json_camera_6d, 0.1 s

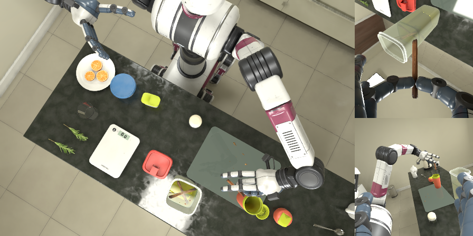R -185 -253 717, 80 60 -2, -59 80 11, 126, tips 0 -75 145, 23 74 147, 0 74 147, -23 74 147. L 210 245 809, -68 41 61, 72 50 48, 1, tips 0 12 130, 23 -79 145, 0 -7 131, -23 -79 145. Camera 1192, 0 -15 -99
{"right": {"position": [-0.185, -0.253, 0.717], "rotation": [-0.082, 0.078, -0.994, -0.594, 0.797, 0.112], "gripper": 0.126, "thumb": [0.000, -0.075, 0.145], "index": [0.023, 0.074, 0.147], "middle": [0.000, 0.074, 0.147], "ring": [-0.023, 0.074, 0.147]}, "left": {"position": [0.210, 0.245, 0.809], "rotation": [0.108, -0.768, 0.631, 0.724, 0.496, 0.479], "gripper": 0.001, "thumb": [0.000, 0.012, 0.130], "index": [0.023, -0.079, 0.145], "middle": [0.000, -0.007, 0.131], "ring": [-0.023, -0.079, 0.145]}}

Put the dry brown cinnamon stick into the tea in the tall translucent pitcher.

{"right": {"position": [-0.185, -0.253, 0.716], "rotation": [-0.082, 0.077, -0.994, -0.594, 0.797, 0.111], "gripper": 0.126, "thumb": [0.000, -0.075, 0.145], "index": [0.023, 0.074, 0.147], "middle": [0.000, 0.074, 0.147], "ring": [-0.023, 0.074, 0.147]}, "left": {"position": [0.149, 0.253, 0.800], "rotation": [0.258, -0.665, 0.701, 0.681, 0.640, 0.356], "gripper": 0.000, "thumb": [0.000, 0.007, 0.126], "index": [0.023, -0.079, 0.145], "middle": [0.000, 0.001, 0.126], "ring": [-0.023, -0.079, 0.145]}}
